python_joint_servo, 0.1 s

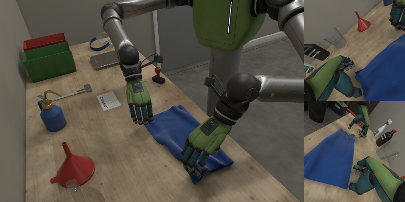R joints 84 26 -98 89 81 -42 6, 571 20 948, 0 0 -100, 50 86 0, 29, tips 15 24 124, 21 69 126, 4 69 125, -12 70 121, -27 72 109. L joints 47 47 -39 93 57 -73 9, 614 284 966, -5 2 -100, -94 35 5, 71, tips 15 -3 124, 21 -90 125, 4 -90 125, -12 -91 122, -27 -90 109. Camera 987 522 1476, -55 -61 -58, -70 71 -9
right.servo_j([1.472, 0.455, -1.714, 1.557, 1.422, -0.737, 0.105])
right.gripper.move(0.029)
right.move_thumb(0.015, 0.024, 0.124)
right.move_index(0.021, 0.069, 0.126)
right.move_middle(0.004, 0.069, 0.125)
right.move_ring(-0.012, 0.070, 0.121)
right.move_little(-0.027, 0.072, 0.109)
left.servo_j([0.824, 0.815, -0.681, 1.620, 0.990, -1.269, 0.155])
left.gripper.move(0.071)
left.move_thumb(0.015, -0.003, 0.124)
left.move_index(0.021, -0.090, 0.125)
left.move_middle(0.004, -0.090, 0.125)
left.move_ring(-0.012, -0.091, 0.122)
left.move_little(-0.027, -0.090, 0.109)

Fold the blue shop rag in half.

right.gripper.move(0.030)
right.move_thumb(0.015, 0.025, 0.124)
left.move_thumb(0.015, -0.004, 0.124)
left.move_ring(-0.012, -0.090, 0.122)
left.move_little(-0.027, -0.091, 0.109)
